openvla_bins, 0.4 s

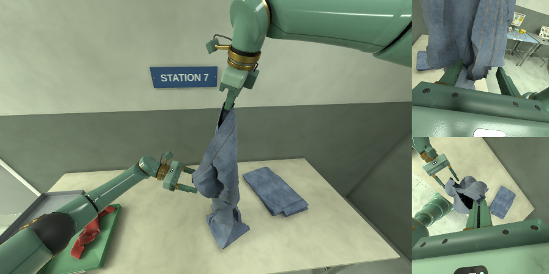R 70 -97 411, -8 59 81, 44 -70 56, 3. L -38 182 557, 95 29 4, -14 56 -82, 70. Base. Head -6 34. Camera 1736, 0 -82 -57

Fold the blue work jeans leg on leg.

128 128 128 128 128 128 11 138 132 129 128 128 128 169 128 128 128 128 128
